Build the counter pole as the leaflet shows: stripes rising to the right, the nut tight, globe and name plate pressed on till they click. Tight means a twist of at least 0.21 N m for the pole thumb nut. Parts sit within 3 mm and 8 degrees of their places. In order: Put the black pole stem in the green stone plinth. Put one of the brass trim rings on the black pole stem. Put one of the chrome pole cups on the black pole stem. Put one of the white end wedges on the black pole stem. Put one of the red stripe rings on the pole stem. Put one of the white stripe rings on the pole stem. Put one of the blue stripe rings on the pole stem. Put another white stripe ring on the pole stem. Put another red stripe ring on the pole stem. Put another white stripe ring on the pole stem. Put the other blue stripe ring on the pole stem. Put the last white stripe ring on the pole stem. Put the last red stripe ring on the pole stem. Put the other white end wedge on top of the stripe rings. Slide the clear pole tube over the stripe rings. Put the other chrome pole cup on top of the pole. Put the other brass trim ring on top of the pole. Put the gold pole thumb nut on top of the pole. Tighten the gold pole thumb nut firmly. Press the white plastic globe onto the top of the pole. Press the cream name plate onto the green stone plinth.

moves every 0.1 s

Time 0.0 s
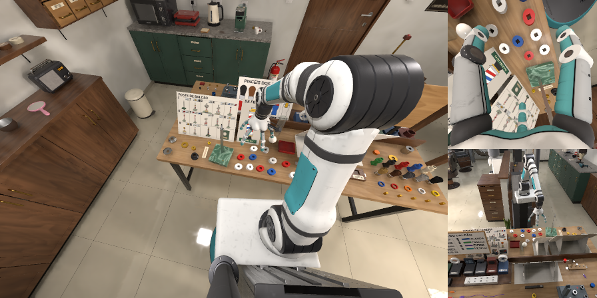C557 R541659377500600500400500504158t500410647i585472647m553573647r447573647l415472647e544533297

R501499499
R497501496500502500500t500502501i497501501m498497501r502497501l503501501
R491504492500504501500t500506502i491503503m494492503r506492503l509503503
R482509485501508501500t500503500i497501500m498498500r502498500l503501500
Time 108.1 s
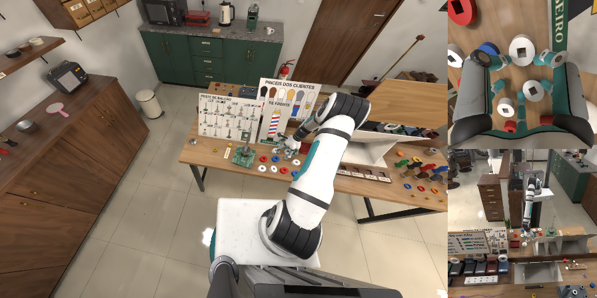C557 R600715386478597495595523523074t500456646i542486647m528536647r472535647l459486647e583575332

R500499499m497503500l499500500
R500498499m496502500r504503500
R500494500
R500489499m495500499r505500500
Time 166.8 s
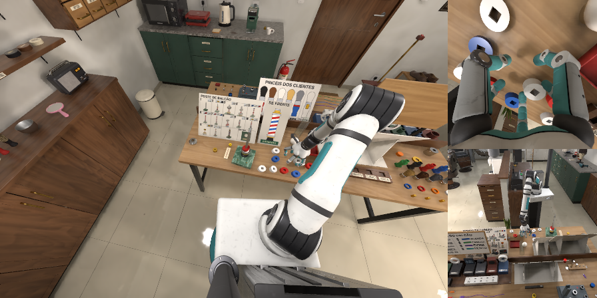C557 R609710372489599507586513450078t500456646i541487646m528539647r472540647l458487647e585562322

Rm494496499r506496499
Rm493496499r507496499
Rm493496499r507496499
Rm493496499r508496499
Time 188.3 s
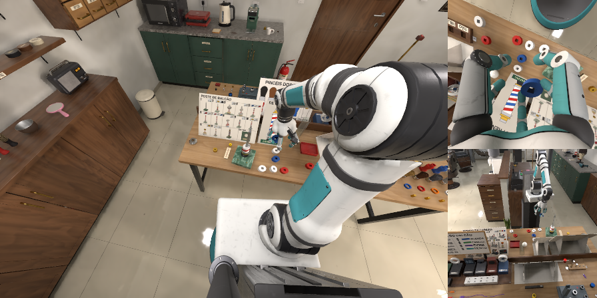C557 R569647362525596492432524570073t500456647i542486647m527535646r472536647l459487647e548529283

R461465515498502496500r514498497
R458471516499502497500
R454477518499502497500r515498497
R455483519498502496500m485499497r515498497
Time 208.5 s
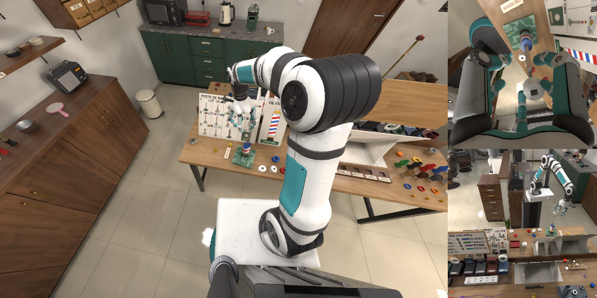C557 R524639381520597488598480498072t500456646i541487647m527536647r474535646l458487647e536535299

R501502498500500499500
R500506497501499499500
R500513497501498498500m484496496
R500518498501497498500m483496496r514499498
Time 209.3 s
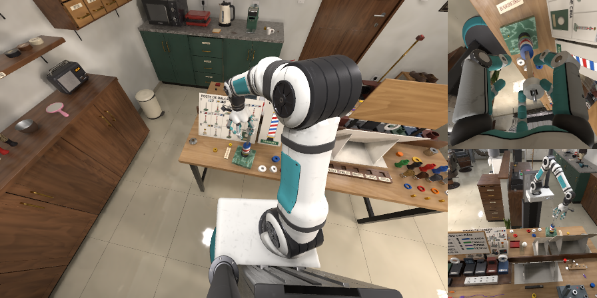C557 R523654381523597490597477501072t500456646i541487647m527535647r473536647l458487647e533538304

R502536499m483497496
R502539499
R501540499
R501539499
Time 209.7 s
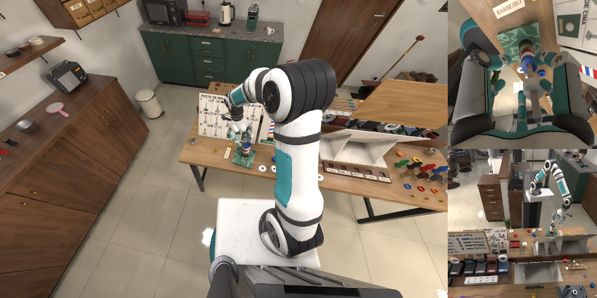C557 R523670381523597490597477501072t500456646i541487647m527535647r473535647l458487647e531544312

R501534498r516499497
R501527498m482497495
R501518498
R501510499t500498500i502499500m483498496r515500497l498499500
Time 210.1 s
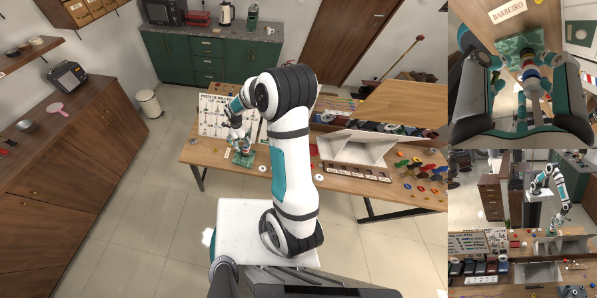C557 R523683380523597490597477501072t500456646i541487647m527535647r473535647l458487647e529549318

R498504499t500495500i505498500m485502496r513504497l495498500
R495502499t500492500i508497500m488506497r510508498l492497500
R494501499t500490500i510497500m491509497r507510498l490497500
R494500499t500489500i511496500m494510498r504512499l489497500
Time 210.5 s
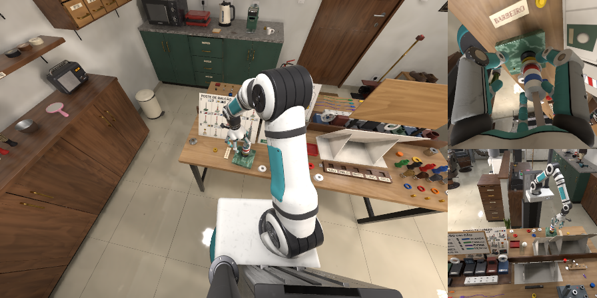C557 R521684381523597491597477501086t500449646i548484647m527543646r473543646l451484647e528550319

R495500499m495509499r503510499
R497499498t500500501i501500500m493503499r506504499l499500500
R499499498t500499500i501500500m497502500r504504499l499499500
Rt500496500i504499500m500504500r501506500l496498500
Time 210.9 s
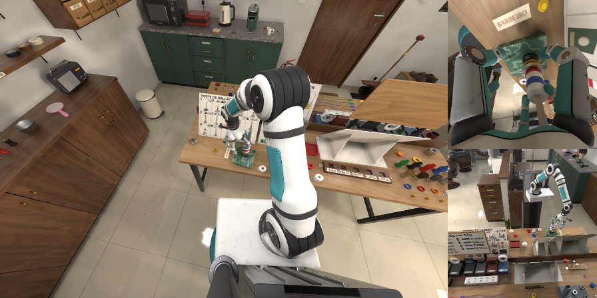C557 R520685380523597491597477501099t500443647i554482647m527550645r473551646l445483647e527550319

Rt500492500i507498500m503507501r497508500l493497500
Rm504507501r496508500
Rm505505500r495505500
Rm505502500r493498501
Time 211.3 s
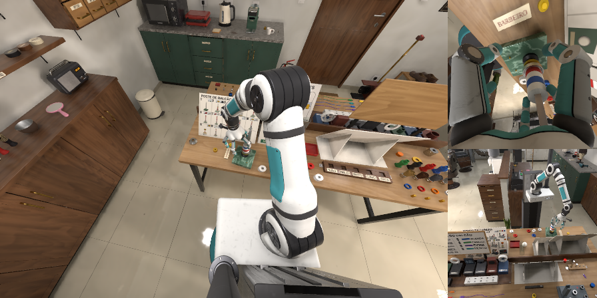C557 R520685380523597491597477501115t500436647i561480647m532557646r469559646l439480647e527550319

Rm506497500r493494501
Rt500498500i502499500m506497501r494495501l498500500
Rt500495500i505498500m506500500r495500500l495499500
hold
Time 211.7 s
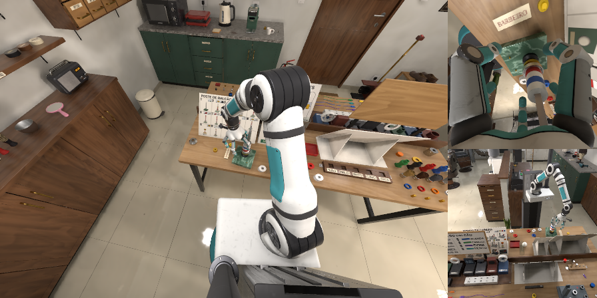C557 R520685380523597491597477501118t500433647i563480647m539555647r461554647l437480647e527550319

hold
hold
hold
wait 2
R495494499
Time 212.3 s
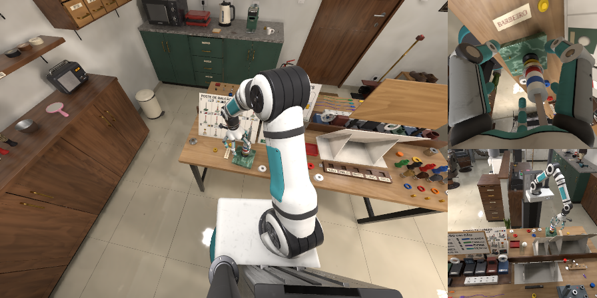C557 R519685380523597490597477501123t500431647i566479647m541556646r459556647l434479647e527550319

R489489499
R482483499
R478480496
R482482486500501501500
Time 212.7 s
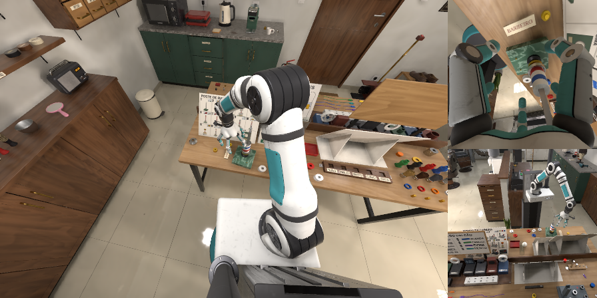C557 R511678379523597491597477501123t500431647i566479647m541556646r459556647l434479647e525548316

R492487475500501502500t500501500i499500500m499499500r501499500l501500500
R505495463501501503500
R515501455501502503500t500502500
R521504452501502504500t500503500i498501500m498497500r502497500l502501500
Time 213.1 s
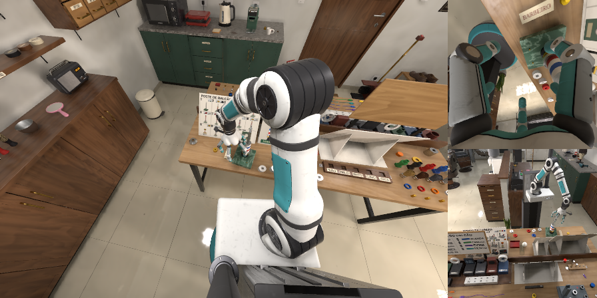C557 R514676363519598492598481498120t500432647i565479647m540555646r460555647l435479647e528541307

R525505455501502504500t500506499i493503500m495493500r505493500l507502500
R533507464501502504500t500501500i498501500m499499500r501499500l502501500
R540509474501502504500t500502500i496501500m497496500r502496500l504501500
R547510483500503504500t500499500i501499500m502502500r498502500l499500500
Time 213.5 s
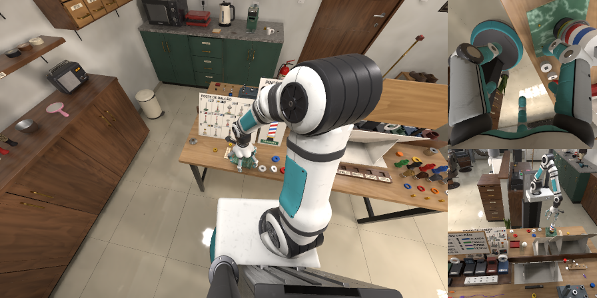C557 R528680350512599493599487495111t500435647i561480647m537551646r463551647l439480647e535535298

R551511489501503503500t500499500i501500500m501501500r499501500
R553512493501502503500t500499500i501500500l499500500
R553511493501502503500t500501500m500499500r501500500
R553511493501502503500i499500500m500499500l501500500
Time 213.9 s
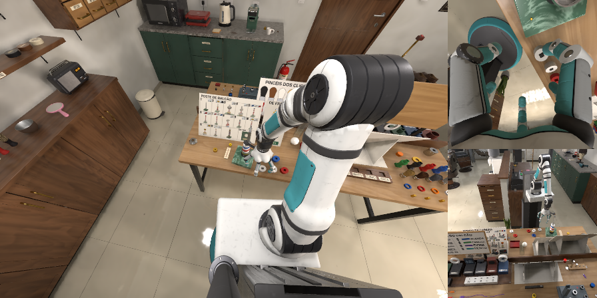C557 R550685347507600494599493491113t500435647i562480647m538552646r462552647l438480647e544535299

R553510493502502503500t500502500m499499500r501499500
R553511497502502503500t500503500i496501500m497497500r502496500l504501500
R552511503502502502500t500507500i491503500m494492500r505492500l509503500
R552511509501502502500t500499500i500500499m500499500r500499500l500500499
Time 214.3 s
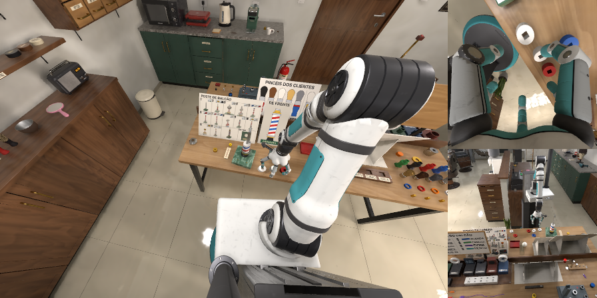C557 R572690347501600496599498488102t500440647i556482647m534547646r465548647l444482647e556537303

R553510512501502503500t500503500i496502500m497496500r503496500l504501500
R553511513502501503500t500498500i503499500m502503500r498503500l497499500
R551511514502502503500r499502500
R550511514502502502500t500499500i502499500
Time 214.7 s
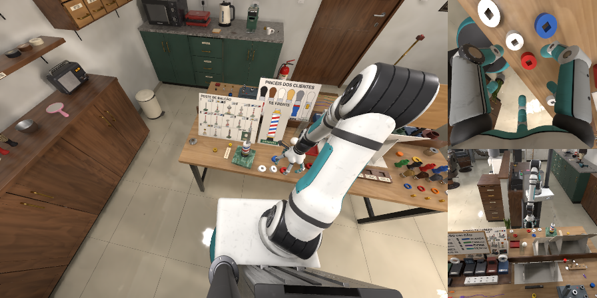C557 R593695353496600498599504485106t500438647i558481647m536549647r464549647l442481647e570544308

R550510514502502502500t500501500m500501500r500501500l500500499
R550510514502502503500t500501500
R550511514502502503500t500501500i499500500m499499500r500499500l501500500
R549511513502502503500m500499500
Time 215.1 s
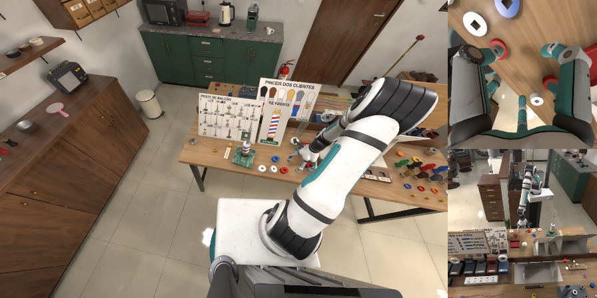C557 R615700359491600501598509483106t500439647i558481647m535549647r464549647l442481646e583553312

R545511512502502502500
R536511509501502502500
R524511506501501501500
R512509502
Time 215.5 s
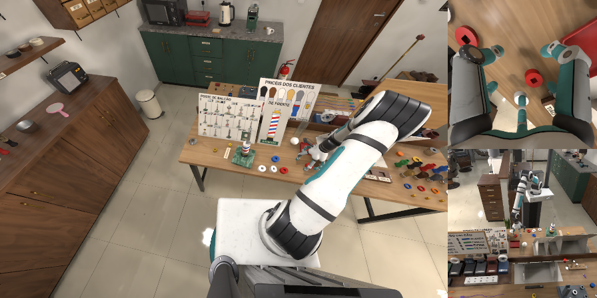C557 R628705363487599502597513481105t500439647i558481647m536549647r464549647l443481647e593562315

R503505500
R500502499
hold
hold
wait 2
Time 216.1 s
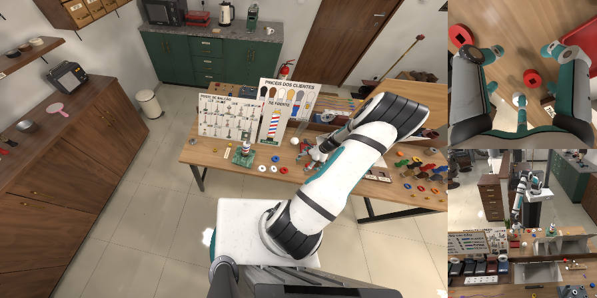C557 R629707363488599503597512481105t500439647i558481647m536549647r464549647l443481647e594564315

hold
hold
R498499500
hold
hold
R499499499
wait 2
